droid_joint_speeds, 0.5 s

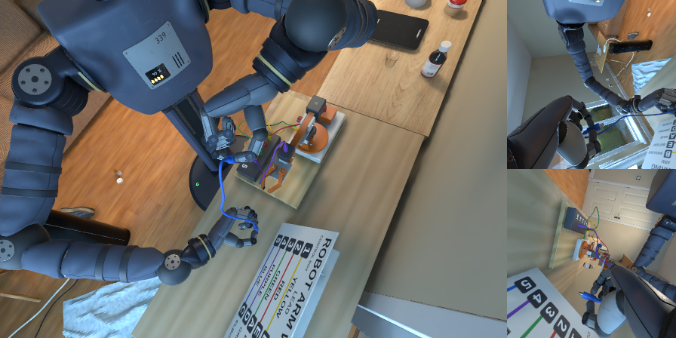R joints 67 50 -90 95 -32 40 18, 522 -65 195, 58 67 -46, -76 65 -2, 5, tips 17 32 106, 18 60 108, 6 44 74, -10 40 66, -21 39 59. L joints 79 26 -46 102 108 -71 -85, 488 -40 507, 53 -62 -58, 76 64 0, 1, tips 19 -34 107, 20 -55 109, 6 -46 63, -10 -43 56, -22 -42 50. Torso joints 800. Base. Camera 671 -63 869, -39 12 -91, 61 78 -16

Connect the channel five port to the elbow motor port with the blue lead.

[0.00, 0.00, 0.00, 0.00, 0.00, 0.00, 0.00, 1.00, 0.003, 0.016, -0.008, 0.004, -0.017, -0.009, 0.000, -0.001, -0.004, 0.000, 0.001, -0.003, -0.001, 0.000, -0.004, 0.00, 0.00, 0.00, 0.00, 0.00, 0.00, 0.00, 1.00, 0.000, 0.000, 0.000, 0.000, 0.000, 0.000, 0.000, 0.000, 0.000, 0.000, 0.000, 0.000, 0.000, 0.000, 0.000, 0.000, 0.000, 0.000, 0.000]
